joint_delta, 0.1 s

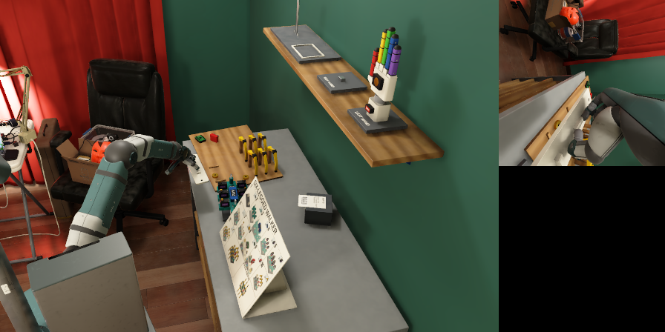R joints 49 47 79 4 -54, 532 -575 142, -11 -62 -78, 99 -15 -2, 11, tips 17 27 107, 18 63 108, 6 45 63. Torso joints 602. Base. Camera -948 6 1258, 71 -40 -58, -49 -87 0

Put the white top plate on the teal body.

R541492510504497489t500505496i502490495m500500500 B500500500
